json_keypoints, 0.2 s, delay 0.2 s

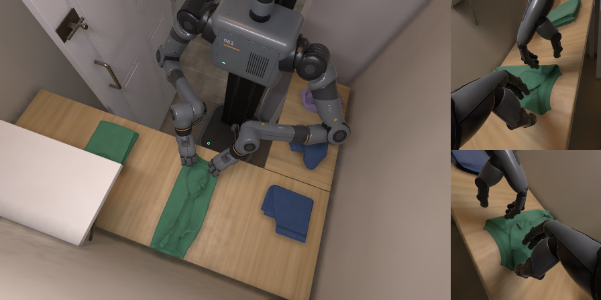R 443 -82 868, 0 0 -100, 86 51 0, 45, tips 17 16 124, 26 78 125, 6 78 125, -15 78 121. L 435 51 869, 0 0 -100, -80 59 0, 44, tips 16 -17 124, 26 -77 125, 6 -77 125, -15 -78 121. Base. Camera 725 108 1887, -34 -6 -94, -38 92 8
{"right": {"points": [443.0, -81.9, 987.5, 414.8, -98.7, 867.5, 470.8, -65.1, 867.5], "thumb": [16.9, 15.8, 123.6], "index": [26.4, 77.8, 124.7], "middle": [5.6, 77.6, 124.7], "ring": [-15.3, 77.7, 121.2]}, "left": {"points": [435.5, 50.9, 988.5, 409.7, 70.2, 868.6, 461.2, 32.1, 868.5], "thumb": [16.3, -16.8, 123.5], "index": [26.3, -77.1, 124.7], "middle": [5.6, -77.5, 124.6], "ring": [-15.3, -77.8, 120.9]}, "base": [0.0, 0.0, 0.000]}

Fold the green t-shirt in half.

{"right": {"points": [441.2, -84.6, 983.0, 415.1, -99.9, 862.3, 471.1, -66.4, 863.7], "thumb": [16.8, 15.3, 123.6], "index": [26.5, 78.3, 124.7], "middle": [5.6, 78.3, 124.7], "ring": [-15.5, 78.3, 121.1]}, "left": {"points": [433.9, 51.0, 984.1, 410.9, 68.7, 863.3, 462.2, 30.8, 864.9], "thumb": [16.3, -16.6, 123.5], "index": [26.2, -77.3, 124.7], "middle": [5.6, -77.2, 124.5], "ring": [-15.1, -77.2, 120.9]}, "base": [0.1, 0.0, 0.001]}
